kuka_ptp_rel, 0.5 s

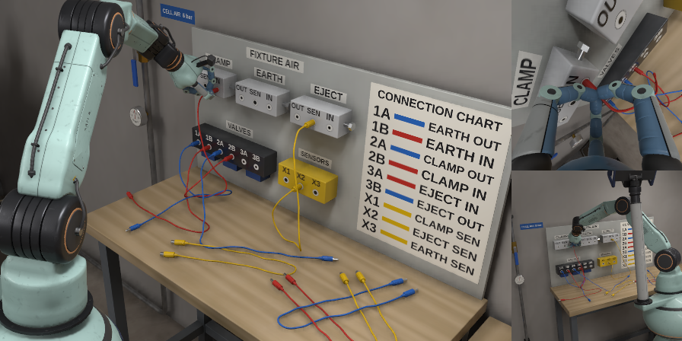R joints -34 29 79 -53 39 -111, 640 299 323, 71 -6 -70, -70 -1 -71, 1, tips 0 -7 131, 9 3 133, -9 3 134. Torso joints 280. Base. Camera -397 -860 880, 64 61 -46, 69 -72 0

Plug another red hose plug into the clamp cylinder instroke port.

PTP_REL {A1 0.03, A2 0.12, A3 -0.16, A4 0.09, A5 0.02, A6 -0.12}
GRIP(21.5)
SET_thumb({thumb_x 0.0, thumb_y -15.4, thumb_z 4.2})
SET_index({index_x 17.2, index_y 10.0, index_z 6.0})
SET_middle({middle_x -18.4, middle_y 11.2, middle_z 6.5})
